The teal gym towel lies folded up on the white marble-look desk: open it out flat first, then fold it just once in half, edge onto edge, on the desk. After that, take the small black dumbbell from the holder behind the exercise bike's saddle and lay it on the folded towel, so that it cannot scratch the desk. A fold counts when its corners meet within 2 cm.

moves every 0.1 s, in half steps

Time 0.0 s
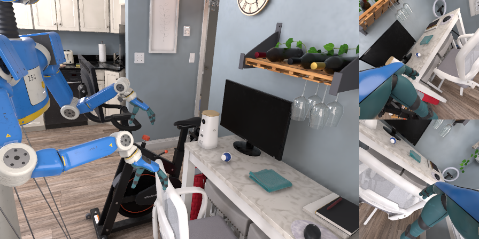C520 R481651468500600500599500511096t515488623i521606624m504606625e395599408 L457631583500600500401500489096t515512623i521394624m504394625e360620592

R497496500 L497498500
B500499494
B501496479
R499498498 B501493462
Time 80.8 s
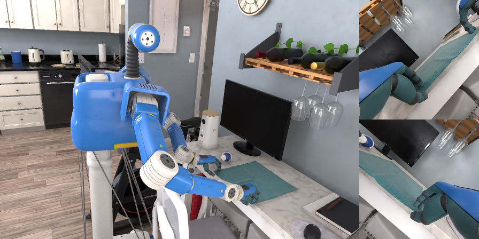C520 R590683496535589528578456544014t515533625i521561626m504563626e491612435 L559683552548587514417550475014t515467625i521439626m504437626e495642620

R494498499t500505500i500492499m500493499 L496494498t500495500i500506500m500508499
R493498500t500505500i500492499m500493499 Lt500495500i500506500m500506500
R493498500t500505500i500493499m500493499 L496494498t500495500i500507500m500506500
R493496500501500502500t500505500i500494500m500495500 L496494498t500495500i500507500m500506500
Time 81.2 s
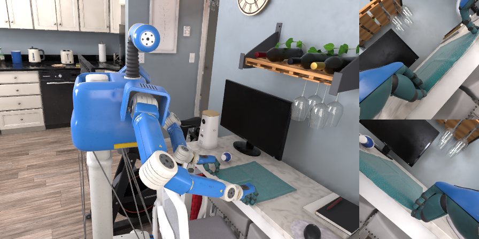C520 R589683495535590528578456544002t516537625i522553626m504556625e491612435 L558683551548587514417550475000t515461625i521446626m504445626e495642620

Rt500506500i500494499m500495500 L496492498t500495500i500508498m500506499
Rt500508499m500495500 Lt500494500m500506500
Rt500509499i499494498m500495500 L498494501m500506500
R498494504t500504499i499497499m500494500 L500496503t501493498i500503499m500501499
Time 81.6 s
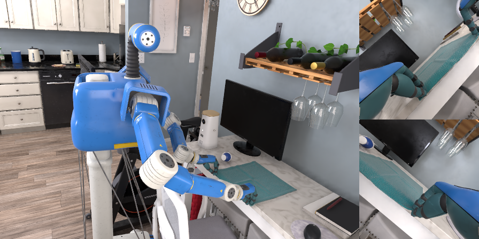C520 R589682495534590528578456544000t515539626i522552626m504551626e491611435 L558682551548587514417550475000t515460626i521451625m504452626e495642620

R500492503t500510496i498492497m500497498 L500494503t501497498i500499500m500499499
R504478505498500501500t502522492i498485494m501494496 L504480505
R509464508t503532486i497479490m501492494 L509464508500502500500e517482509
R513456510496500501500t504534484i497477489m501490494 L513456510t500495499i499500500
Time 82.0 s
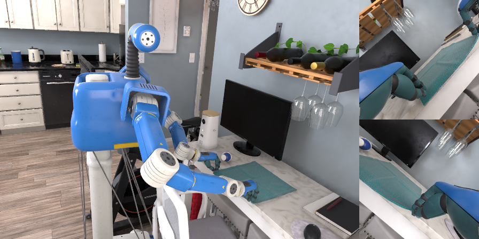C520 R591678496534590527579457544000t515541625i522551626m504550625e492610434 L560678552548587514417550476000t515460625i521451625m504450625e497641621

R513454510t504532485 L514456512498504501500
R513452510497500502500 L513456510498504501500
R513456510t504532485m502491495 L512458509
R506472508 L506472505500502500500t501496499i501501500
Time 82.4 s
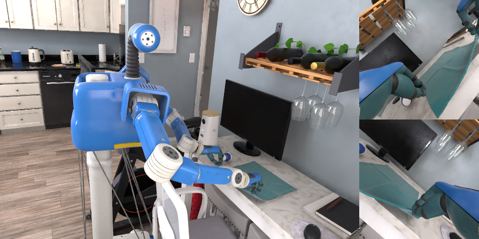C520 R594669498532591525579459545000t515541625i521550626m504550625e494605434 L563669554548587513416549477000t514459625i521449626m504450625e499637624

hold
R497496500 Lt501497499
hold
hold
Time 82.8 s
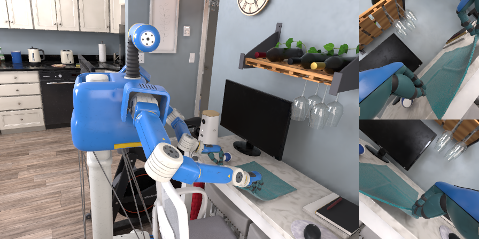C520 R594669498532591525579459545000t515541625i522550626m504550625e495604434 L563669554548587512416549478000t515459625i522449626m504450625e500637625

Lt501496499i499502499
hold
R500496503 L498498501i499503499
Lt501496499
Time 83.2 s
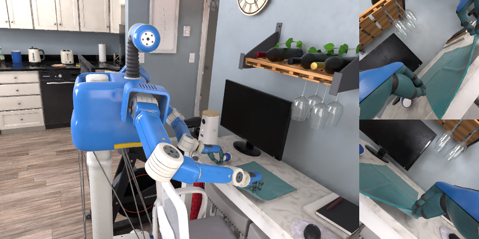C520 R595669498532591526579459545000t515541625i522550626m504550625e495604434 L563669554548587512416549478000t515458625i521448626m504450625e500637624

L497498502
R496498501 L497498502i500503499
hold
hold
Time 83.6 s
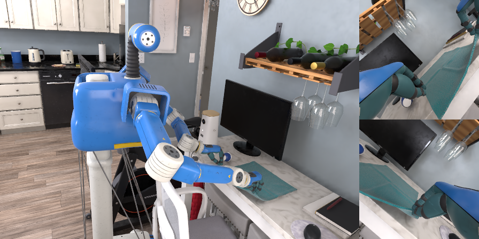C520 R595669498532591525579459545000t515541625i522550626m504550625e495604434 L563669554548587512416549478000t515458625i522448626m504450625e499637625

R497496502
hold
hold
hold
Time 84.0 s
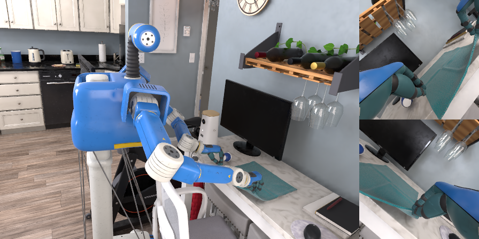C520 R595669498532591525579459545000t515541625i522550626m504550625e495604434 L563669554548587512416549478000t515458625i522448626m504450625e499637625

hold
hold
hold
hold
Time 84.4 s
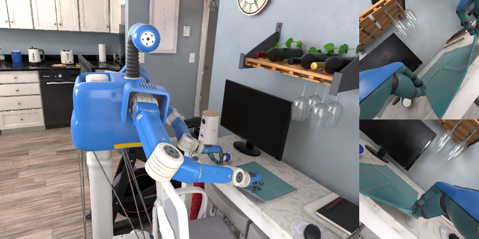C520 R595669498532591526579459545000t515541625i522550626m504550625e495604434 L563669554548587512416549478000t515458625i522448626m504450625e499637625

hold
hold
hold
hold
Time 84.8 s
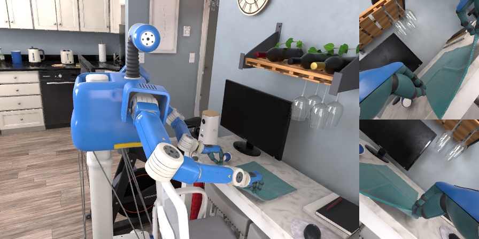C520 R595669498532591526579459545000t515541625i522550626m504550625e495604434 L563669554548587512416549478000t515458625i522448626m504450625e499637625

Lt500497499
hold
hold
Lt501496499
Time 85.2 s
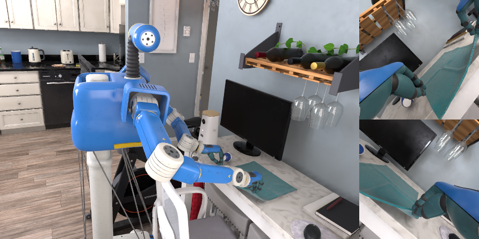C520 R595669498532591526579459545000t515541625i522550626m504550625e495604434 L563669554548587512416549478000t514458625i522448626m504450625e499637625

hold
hold
hold
hold
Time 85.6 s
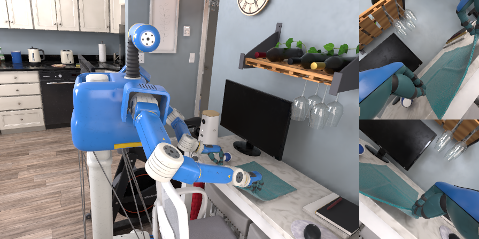C520 R595669498532591526579459545000t515541625i522550626m504550625e495604434 L563669554548587512416549478000t515458625i522448626m504450625e499637625

hold
hold
hold
hold
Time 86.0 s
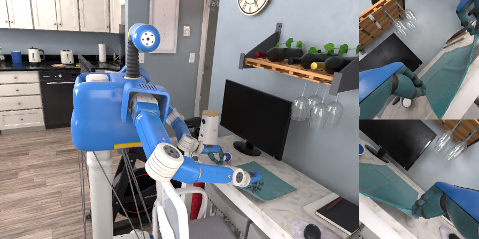C520 R595669498532591526579459545000t515541625i522550626m504550625e495604434 L563669554548587512416549478000t515458625i522448626m504450625e499637625

hold
Lt500497499
hold
hold
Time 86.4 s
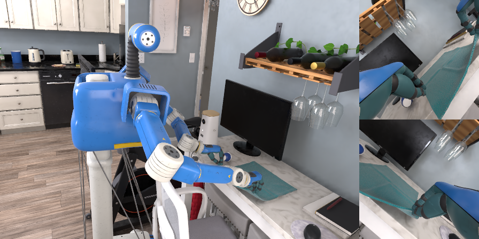C520 R595669498532591526579459545000t515541625i522550626m504550625e495604434 L563669554548587512416549478000t514458625i522448626m504450625e499637625

Lt501496499
hold
hold
hold
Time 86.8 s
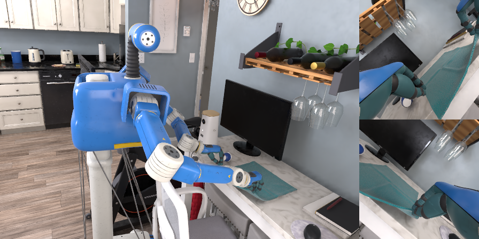C520 R595669498532591526579459545000t515541625i522550626m504550625e495604434 L563669554548587512416549478000t515458625i522448626m504450625e499637625

hold
hold
hold
hold
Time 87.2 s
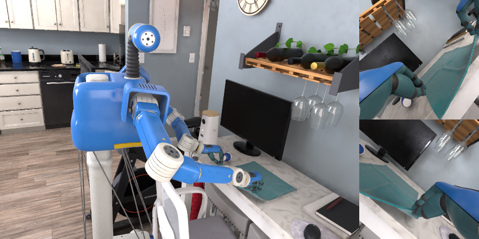C520 R595669498532591526579459545000t515541625i522550626m504550625e495604434 L563669554548587512416549478000t515458625i522448626m504450625e499637625

hold
hold
hold
hold
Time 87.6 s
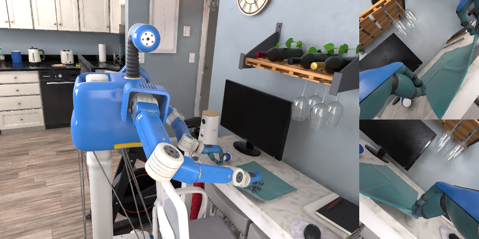C520 R595669498532591526579459545000t515541625i522550626m504550625e495604434 L563669554548587512416549478000t515458625i522448626m504450625e499637625

L493500498502498499500t501498499i499501499m500499500
L488504494502498496500t501506500i500490502m500492501
L484512489502498493500t501515500i501485501m500484501
L480514487503498490500t500519500i500482501m500481501
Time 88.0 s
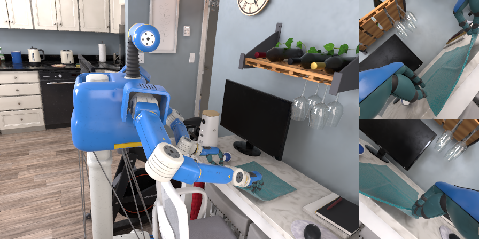C520 R595669498532591526579459545000t515541625i522550626m504550625e495604434 L561671552550585514418552477013t515466625i522438627m504439626e499638623

L479516486503498490500i500486499m500488499e496506478
L479516486503496490500i499494498m500493499e496506475
L481518489503498490500
L484522492502498493500
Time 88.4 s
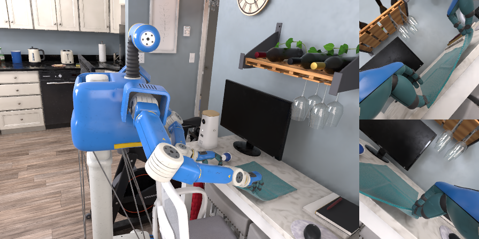C520 R595669498532591526579459545000t515541625i522550626m504550625e495604434 L558675549556581517422558477034t515477625i521429625m504429625e497640619

L489524496
L494526499
L498528501
L498526501
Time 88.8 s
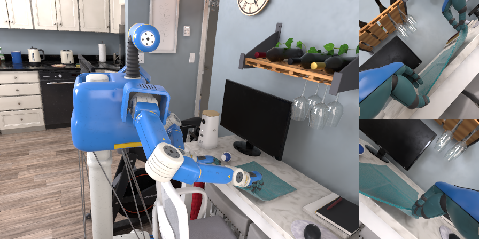C520 R595669498532591525579459545000t515541625i522550626m504550625e495604434 L557682549556581518422559477034t515477625i521429625m504428625e495642616

L502520503
L508514504
L512506506
L515500506
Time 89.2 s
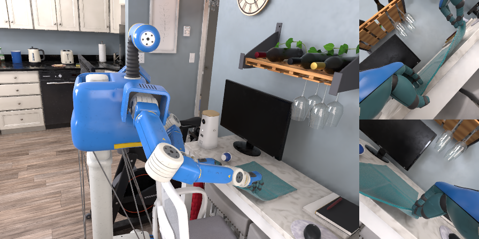C520 R595669498532591526579459545000t515541625i522550626m504550625e495604434 L560685550556581517422559477034t515477625i521429625m504428625e494643616

L517498509
L516498508e510490500
L512496506
L508496504t500493500i500504500m500505500
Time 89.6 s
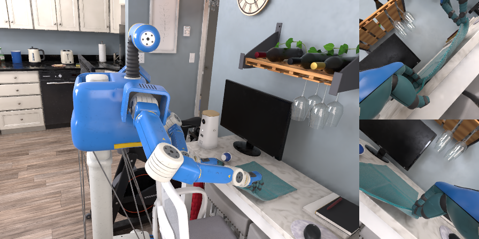C520 R595669498532591525579459545000t515541625i522550626m504550625e495604434 L563685551556581517422559477034t515477625i521429625m504429625e496642616

hold
L497496502i500504500m500505500
L493496500t500495500i500504500m500505500
L493496500t500495500i500505500m500505500
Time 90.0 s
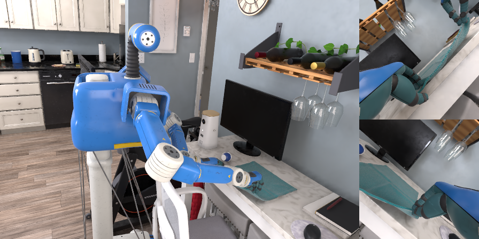C520 R595669498532591526579459545000t515541625i522550626m504550625e495604434 L563684551556581517422559477021t515470625i521434625m504433626e496641617

L492496499t500495500i500505500m500506500
L492496499t500495500i500505500m501506500
L492496499t500495500i500505500m501507499
L492496499t500495500i500506500m500507499
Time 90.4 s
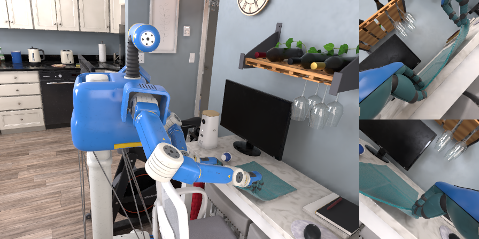C520 R594669498532591526579459545000t515541625i522550626m504550625e495604434 L562683550556581518423559477010t515464625i521439626m504438626e496642616

L492496499t500495500i500506500m500507499
L492496499t500495499i500506499m500507499
L493498500t500494500i500507500m500507499
L493498500t500494500i500507500m500507499
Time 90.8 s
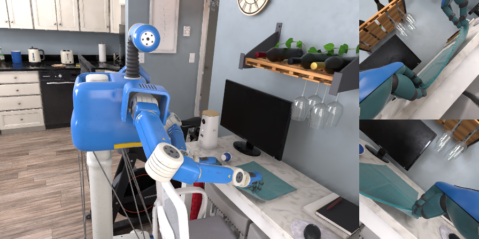C520 R595669498532591526579459545000t515541625i522550626m504550625e495604434 L561683550556581517422559477001t515460625i521444627m504445626e496642617

L493498500i500508499m500502499
Lt500491497i499509497m500503499
L496496501t501479492i498516494m501507497
L498492501t503467487i497524490m501513495
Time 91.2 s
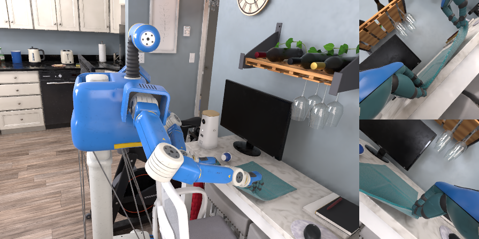C520 R595669498532591526579459545000t515541625i522550626m504550625e495604434 L560683550556581517422559477000t515460626i521445627m504447626e496642617

L504478505498502501500t504464484i497526488m501512494
L510462507498502504500
L513454510498502507500m500511494
L516452511498504507500e521478517
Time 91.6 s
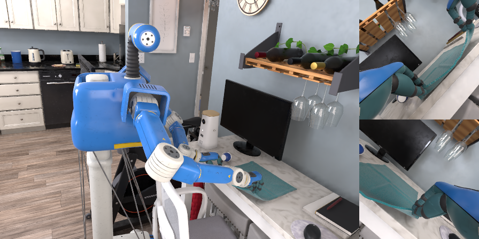C520 R595669498532591526579459545000t515541625i522550626m504550625e495604434 L563676551553583515420555477000t517459626i523446627m504451624e497640619

L516452511499504506500e521476517
L513454510499502506500t502465484i495526488m502508496e517478512
L506470505
hold
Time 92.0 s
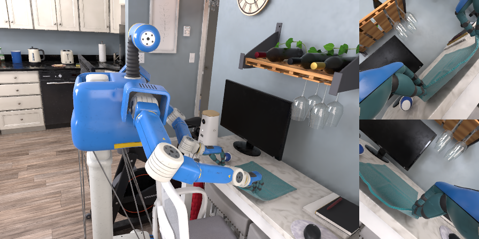C520 R595669498532591525579459545000t515541625i522550626m504550625e495604434 L565669552551585514418553478000t517459626i523446627m505451624e501636622

hold
hold
hold
hold
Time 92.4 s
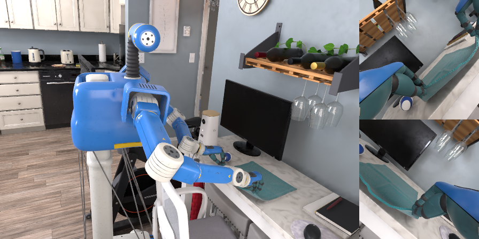C520 R595669498532591526579459545000t515541625i522550626m504550625e495604434 L565669552551585514418553478000t517459626i523446627m505451625e501636622

hold
L497496502
hold
hold
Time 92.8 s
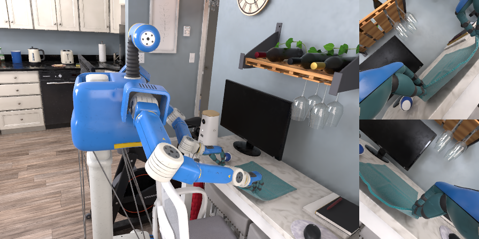C520 R595669498532591526579459545000t515541625i522550626m504550625e495604434 L565669552551585514418553478000t517459626i523446627m505451625e501636622

hold
hold
hold
hold
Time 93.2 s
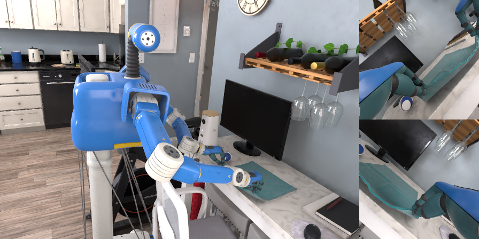C520 R595669498532591526579459545000t515541625i522550626m504550625e495604434 L565669552551585514418553478000t517459626i523446627m505451625e501636622

hold
R506488508498502501500 L505490506
R515476513497502502500 L515480513498500501500
R529462521495500504500e530496510 L526468520
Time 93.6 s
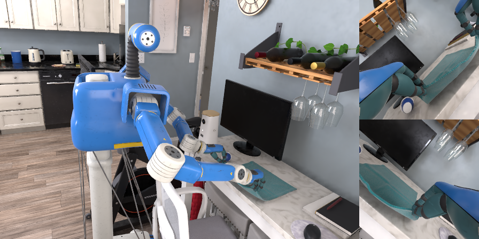C520 R597666499531592524580461545000t515541625i522550626m504550625e496605435 L568667554550585514418552478000t517459626i523446627m505451625e501635623

R539456525494500505500e540490512 L531462524498500501500
R545452529494500505500e549488518 L536460528498500504500
R545452529494502505500e547488519 L539460531498498504500
R546458530494500505500 L542466531
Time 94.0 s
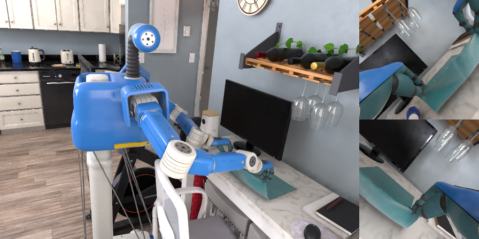C520 R607658505528594520582466546000t515541625i522550626m504550625e505603438 L576659559548587513417550477000t517459626i523446627m505451625e504631627

R550466532494500505500 L544470531498498501500
R555474536494500505500 L548478533498498504500
R558482539492498506500 L551486534498498504500e513476510
R558494539492498506500 L552496535498498504500
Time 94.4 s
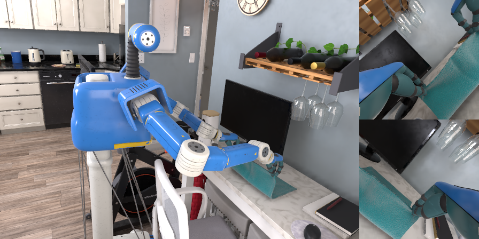C520 R619654512523596515583472549000t515541625i522550626m504550625e517605446 L587656566546588513416548475000t517459626i523446627m505451625e506627630

R556506537492498506500 L550504535498500504500
R552518535494498505500 L546514533498500504500
R548522533494498505500 L542520528498500504500
R543530530495500506500 L538526526
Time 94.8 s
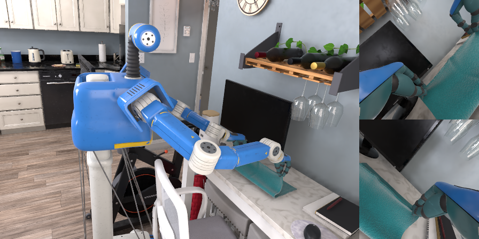C520 R630659519518598511583479551000t515541625i522550626m504550625e529610457 L597660572542590512414544474000t517459626i523446627m505451625e507625631

R539532525495500506500 L534528524500500503500
R533536520495498504500 L529530521498500504500
R527536519495498504500 L526530518498500504500e507494490
R521528514497498502500 L518524514
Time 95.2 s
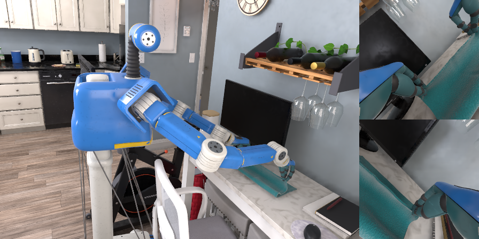C520 R638667523514599509583484553000t515541625i522550626m504550625e536614469 L604667576540591512413542474000t517459626i523446627m505451625e508625629

R514518512497498502500 L511516511498500501500
R505508506
L498500504
hold
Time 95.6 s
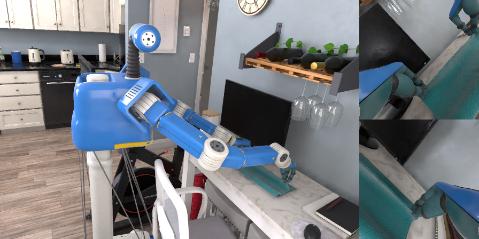C520 R639669524513599508583485554000t515541625i522550626m504550625e538615473 L605669577539591511413541474000t517459626i523446627m505451625e508625629

hold
hold
hold
hold
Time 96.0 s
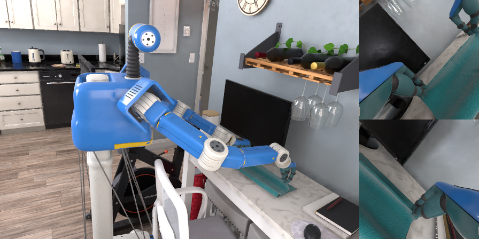C520 R639669523513599508583485553000t515541625i522550626m504550625e538615473 L605669577539591511413541474000t517459626i523446627m505451625e508625629

hold
hold
hold
hold
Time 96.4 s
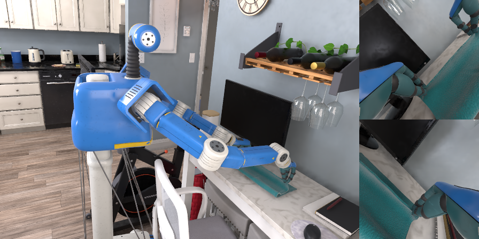C520 R639669523513599508583485553000t515541625i522550626m504550625e538615473 L605669577539591511413541474000t517459626i523446627m505451625e508625629

hold
hold
hold
hold
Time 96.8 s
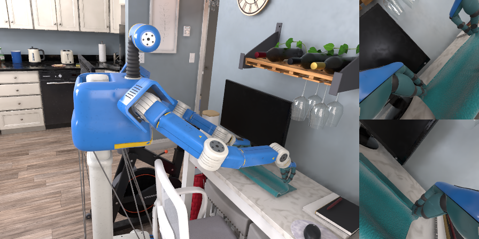C520 R639669523513599508583485553000t515541625i522550626m504550625e538615473 L605669577539591511413541474000t517459626i523446627m505451625e508625629

hold
hold
R505502506 L506504505501500502500
R514510512500500503500 L515510509500500503500
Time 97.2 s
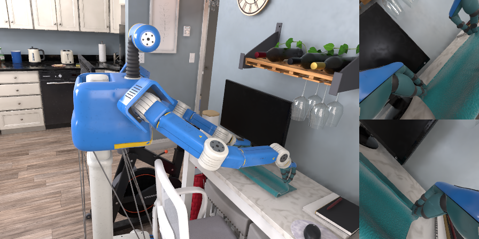C520 R640670524513599508583485553000t515541625i522550626m504550625e538615474 L606670578539591512412540474000t517459626i523446627m505451625e508625628

R518516514498500504500 L517514512500500503500
R515516513496500505500 L514518512500500503500
R510518510 L512518509500500503500
R506518508498500504500 L508518507
